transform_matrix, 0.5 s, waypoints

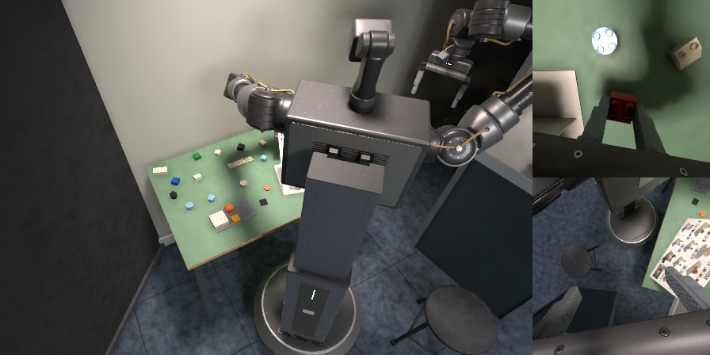R 267 -217 1377, -21 6 -98, 30 95 0, 110. L 502 309 796, 0 0 -100, 97 25 0, 31. Base. Camera -725 38 2022, 63 17 -76, 27 -96 1
right matrix: -0.931 0.298 -0.209 0.267 0.291 0.954 0.065 -0.217 0.219 -0.001 -0.976 1.377; gripper: 0.110
left matrix: -0.252 0.968 0.005 0.502 0.968 0.252 -0.001 0.309 -0.002 0.004 -1.000 0.796; gripper: 0.031
base: 0.000 0.000 0.000

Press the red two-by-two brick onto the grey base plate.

right matrix: -0.934 0.290 -0.208 0.266 0.283 0.957 0.064 -0.216 0.218 0.001 -0.976 1.377
left matrix: -0.394 0.919 -0.002 0.408 0.919 0.394 -0.001 0.372 0.000 -0.002 -1.000 0.815; gripper: 0.000
base: 0.000 0.000 0.001
